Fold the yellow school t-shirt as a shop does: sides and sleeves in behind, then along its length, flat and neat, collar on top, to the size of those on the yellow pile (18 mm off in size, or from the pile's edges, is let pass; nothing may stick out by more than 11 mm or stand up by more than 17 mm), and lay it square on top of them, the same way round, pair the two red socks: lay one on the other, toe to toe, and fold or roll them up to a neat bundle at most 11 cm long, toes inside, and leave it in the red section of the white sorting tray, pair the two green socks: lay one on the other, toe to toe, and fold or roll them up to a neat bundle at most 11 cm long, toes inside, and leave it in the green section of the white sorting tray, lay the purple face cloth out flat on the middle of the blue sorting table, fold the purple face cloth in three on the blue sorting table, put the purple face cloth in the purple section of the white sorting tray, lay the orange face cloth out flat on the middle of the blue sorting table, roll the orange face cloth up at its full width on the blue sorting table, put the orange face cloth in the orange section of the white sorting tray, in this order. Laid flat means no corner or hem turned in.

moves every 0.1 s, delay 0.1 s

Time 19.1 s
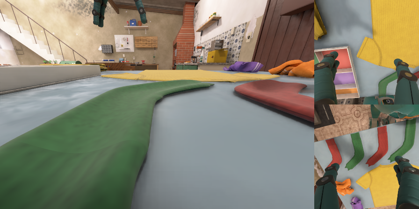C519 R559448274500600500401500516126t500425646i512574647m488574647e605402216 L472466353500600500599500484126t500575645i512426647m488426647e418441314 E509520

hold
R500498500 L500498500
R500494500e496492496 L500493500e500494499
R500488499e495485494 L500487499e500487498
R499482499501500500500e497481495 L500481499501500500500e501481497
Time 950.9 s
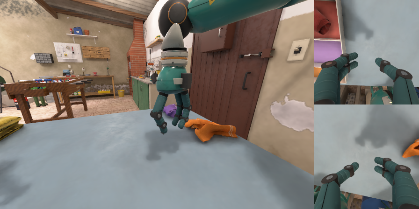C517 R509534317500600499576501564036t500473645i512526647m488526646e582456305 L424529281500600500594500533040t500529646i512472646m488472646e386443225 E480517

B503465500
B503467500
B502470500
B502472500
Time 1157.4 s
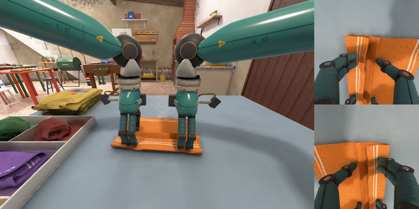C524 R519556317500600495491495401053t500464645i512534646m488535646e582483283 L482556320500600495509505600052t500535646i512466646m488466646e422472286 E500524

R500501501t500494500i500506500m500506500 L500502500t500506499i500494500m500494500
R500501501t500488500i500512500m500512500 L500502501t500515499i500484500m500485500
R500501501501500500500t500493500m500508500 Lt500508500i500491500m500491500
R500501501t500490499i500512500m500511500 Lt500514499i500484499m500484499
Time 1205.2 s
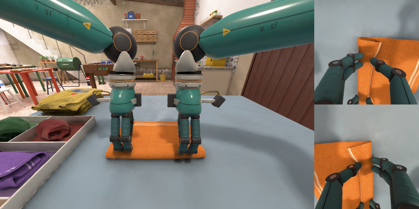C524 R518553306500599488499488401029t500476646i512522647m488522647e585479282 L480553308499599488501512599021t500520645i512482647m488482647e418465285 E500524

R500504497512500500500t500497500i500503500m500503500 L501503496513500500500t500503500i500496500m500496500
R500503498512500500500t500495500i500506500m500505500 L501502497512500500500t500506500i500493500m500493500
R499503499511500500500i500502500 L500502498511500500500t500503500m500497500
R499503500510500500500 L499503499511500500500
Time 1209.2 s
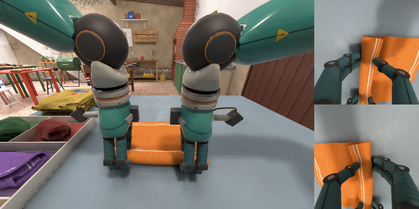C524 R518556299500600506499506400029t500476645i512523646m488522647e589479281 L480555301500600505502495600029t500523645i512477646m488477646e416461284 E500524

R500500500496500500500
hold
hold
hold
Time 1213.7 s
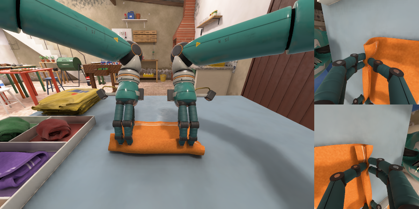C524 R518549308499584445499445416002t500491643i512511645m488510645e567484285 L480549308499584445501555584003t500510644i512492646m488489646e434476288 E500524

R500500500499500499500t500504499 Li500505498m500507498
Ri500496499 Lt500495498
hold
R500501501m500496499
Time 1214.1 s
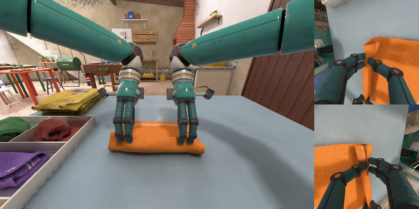C524 R518549308500583443499443417002t500491643i512511646m488510645e566484286 L480548309499582443501557582003t500510644i512492645m488489647e435476288 E500524

R499500504497501500500t500504499 L500501502498500500500
R498499507494501501500 L500502505495501500500
R498501508494500501500i500495498m500495498 L500504508495501500500
R499503508496500500500t500505498 L500504509497500500500
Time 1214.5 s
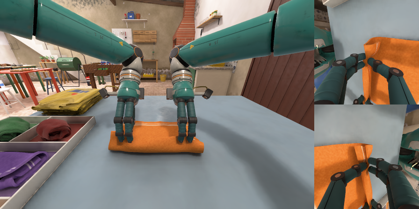C524 R518549310499579439499439421002t500492644i512511646m488510646e559486286 L480549310499580439501561580003t500510644i512492645m488489647e441480287 E500524

R499504508499500500500 L500505508
R500505508502500500500 L500506508501500500500
R501507509503500499500 L501507508503500500500
R501508509503500499500 L501507508503500500500
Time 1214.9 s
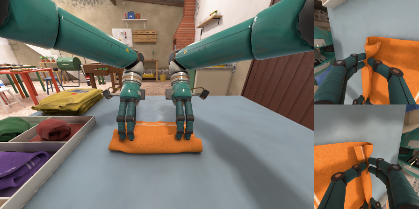C524 R518551314498579439499439421001t500492644i512511646m488510646e551487285 L480551314499579439501561579003t500510644i512492645m488489647e447483287 E500524

R500508509 L501508507
R500506508 L501508507
R499504504 L501506505
R500502501501499500500 L500503502
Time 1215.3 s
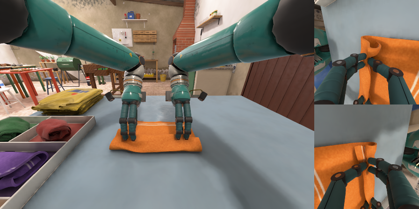C524 R518553317499580440498440420001t500492644i512511646m488510646e542488283 L480554317499580440501560580003t500510644i512492645m488489647e453486285 E500524

hold
hold
hold
hold
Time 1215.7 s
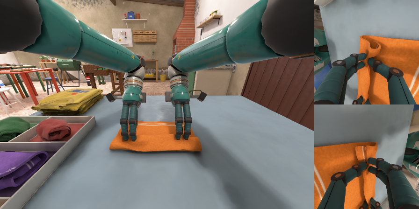C524 R518554317499580440499440420001t500492644i512511646m488510646e540488283 L480555317499580441501559580003t500510644i512492645m488489647e456487284 E500524

hold
R500503501501501500500e508500502 L500501500501500500500
R500504500e518500504 L500503500502500500500
R500504498e514502503 L500503498501500500500
R499503496499500500500e503503500 L501502496499500500500
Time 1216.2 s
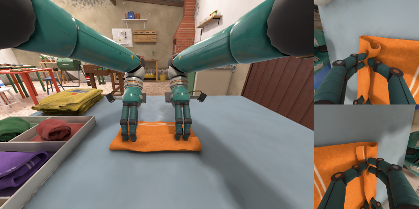C524 R518555317499581441498441419001t500492644i512510646m488510646e543488284 L480555317499581442501558581003t500510644i512492645m488489647e453486285 E500524

R500502494497500500500e501503499 L500500494497500500500
R500502493497500500500e504503500 L500501493497500500500
R500502493497500500500e505502500 L500501494497500500500
R500500494 L501500495497500500500
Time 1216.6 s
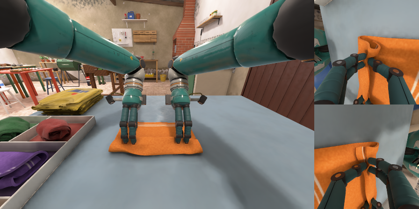C524 R518556315499579439498439421001t500492644i512511646m488510646e546489284 L481556314499579439501561579003t500510644i512492645m488489647e451486286 E500524

R501501496498500500500
hold
hold
hold
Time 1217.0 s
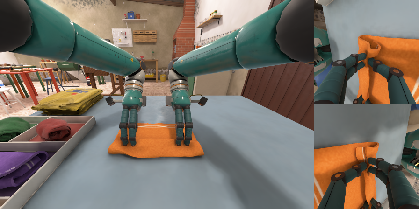C524 R518556313499577437498437423001t500492644i512511646m488510646e546490284 L481556313499578437501563578003t500510644i512492645m488489647e452487285 E500524

R500499501505500500500 L500499500504500500500
R499498500509500500500 L499499500508500500500i500504499
R500497499511500500500 L498497500510500499500
R500497499513500500500 L499498499512500499500i500505498
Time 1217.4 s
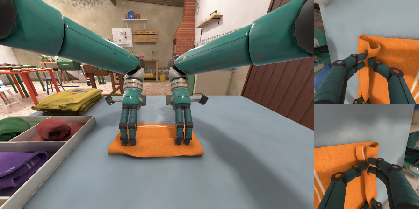C524 R518555313499583444498444417001t500492644i512511646m488510646e558487285 L481556313499582443501557582003t500511644i512492646m488489647e442482287 E500524

R500497500515500500500 L499497500513500499500
R500497500514500501500t500502499i500497499m500497499 L499498500513500500500t500496499i500502499m500504498
R500498500511500501500t500497501i500501501m500502501 L499498500511500500500t500501500i500497500m500500499
R501498502510500500500t500494501i500503501m500504501 L499498501511500499500t500504501i500494501m500497500
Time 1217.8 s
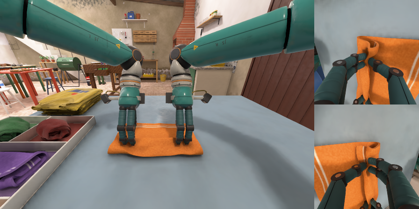C524 R518554314499592462499462408002t500491644i512510645m488509646e571482285 L480555314499592460502540592003t500511645i512492646m488489647e431474288 E500524

R500499502510500500500t500493501i500505501m500506501 L499499502510500499500t500505501i500493501m500496500
R500500502510500500500m500505501 L500500502510500500500t500505501m500496500
R500500502509500500500t500496500i500504500m500504500 L500500502510500500500i500496500m500496500
R500500503509500500500t500498500i500502500 L500500502509500500500t500502500i500498500m500498500
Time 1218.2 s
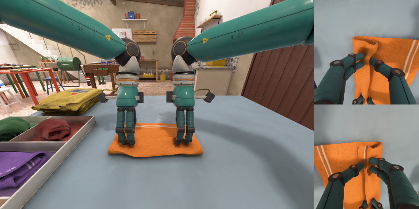C524 R518554315500597474499474403013t500484645i512514647m488514647e575480285 L480555315500596472502528596013t500516645i512486647m488486647e426471287 E500524

R500500503510500500500t500497500i500503500m500503500 L499499503510499500500t500503500i500496500m500497500
R500501503513500500500i500503500 L500500504514499500500i500497500
R500501503515500500500t500495500i500505500m500505500 L500500504516500500500t500504500i500495500m500495500
R500501502514500500500 L501500502515500500500
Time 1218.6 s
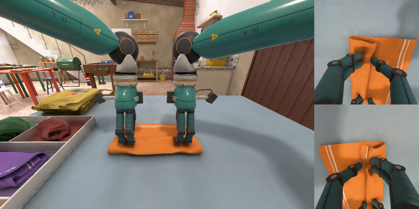C524 R518554316500600493499493400020t500481645i512518647m488518647e581477284 L480555317500600492501508600021t500519646i512482646m488482647e421465286 E500524

R500501503512500500500t500496500i500505500m500505500 L501500502513500500500t500504500i500496500m500496500
R501501503509500500500 L501500502510500499500m500497500e498490499
R501501502506500500500i500503500m500503500 L500500501506500499500m500497500
R500501501503500500500 L500500501503500500500
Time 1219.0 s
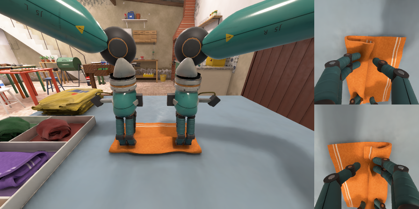C524 R518554318500600509499509400030t500476645i512523647m488524647e584476283 L480554318501600510501490600029t500523646i512477647m488477647e419461285 E500524

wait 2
Rm500499500
Ri500499500
hold
Rm500499500 L499501501m500500501
hold
Ri500499500m500498500
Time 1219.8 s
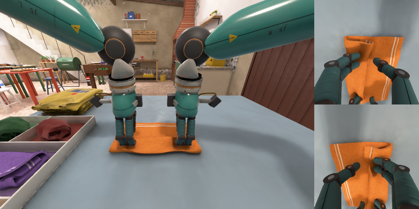C524 R518554318500599511499511401030t500476645i512524646m488523646e584476283 L480554318501599511501489599030t500524646i512477647m488477647e420461285 E500524

Lm500501500
Ri500498500
L500499500t500501500m500500499
L500491498i500499500
Ri500499501 L500485493t500504500i500496500m500495500
Ri500500501 L500488481503500501500
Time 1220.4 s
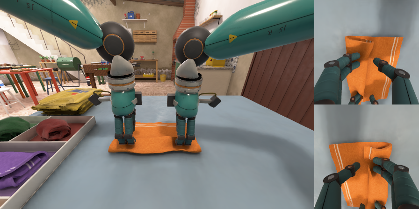C524 R518554318500599510499510401029t500476645i512522646m488523646e584476283 L480551317500599511501489599032t500525646i512476647m488476646e418459285 E500524

L500496471506500501500t500504500i500496500m500495500
L500505477509500500500t500503500i500497500
L500509489510500500500t500504500i500496500m500497500
L500512495509500500500
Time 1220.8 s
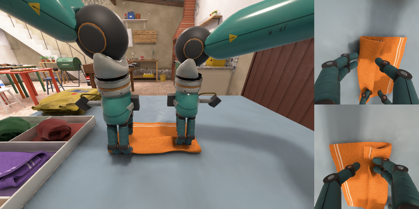C524 R518554318500599510499510401029t500476645i512522647m488522646e584476283 L480552308500597523501477597041t500530646i512471647m488471646e417456284 E500524

L500510496509501500500
Ri500501500 L500506497
L500502499502500500500
hold
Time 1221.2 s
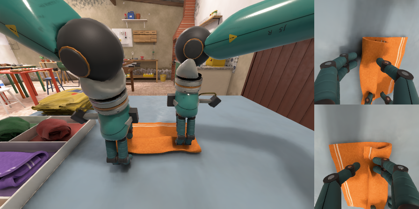C524 R518554318500599510499510401029t500476645i512522647m488522646e584476283 L480554307500595531502469595045t500532646i512469647m488470647e417458284 E500524

Rm500500501
hold
hold
hold
Rm500501500
Ri500501500
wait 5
Rm500501499
hold
hold
hold
hold
Rm500500501 L500497501497500500500t500496500i500505500m500504500
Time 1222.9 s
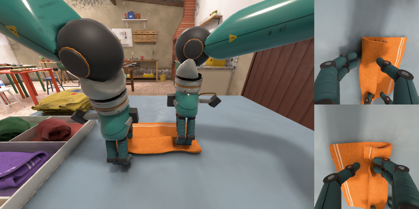C524 R518555318500599510499510401030t500476645i512523647m488523646e584476283 L480555307500595531502469595045t500532646i512469647m488470647e417458284 E500524

Ri500499500 L499493502494500500500t500496499i500502500m500502500
L499490504490500500500t500496500i500503500m500503500
L499489506488500500500t500497500i500502500m500502500
L499491512488499499500t500494499i500505499m500504499e502495500
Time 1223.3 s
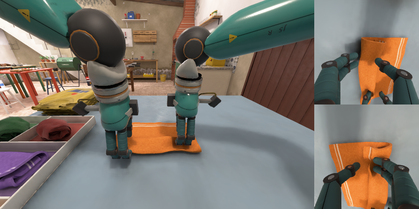C524 R518555318500599510499510401029t500476645i512523647m488523646e584476283 L480551309500598519502481598037t500527646i512473647m488473646e416456284 E500524

L498496518488500499500t500493500i500507500m500507500
L496500526489500500500t500495500i500505500m500505500
Rm500501501 L494501533489500500500t500497500i500502500m500502500
L495503534489500500500t500498500i500502500m500502500
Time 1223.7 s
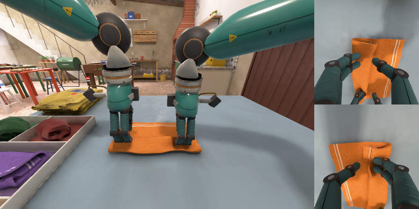C524 R518554318500599510499510401029t500476645i512523647m488523647e584476283 L478550319500600502501498600026t500521645i512478646m488478646e419459285 E500524

L497506530489500500500t500496500i500510500m500510500
L499510521490500500500t500496500i500511500m500511500
Rm500501500 L499512513492500500500t500496500i500505500m500505500
L499513506495500501500t500496500i500504500m500504500
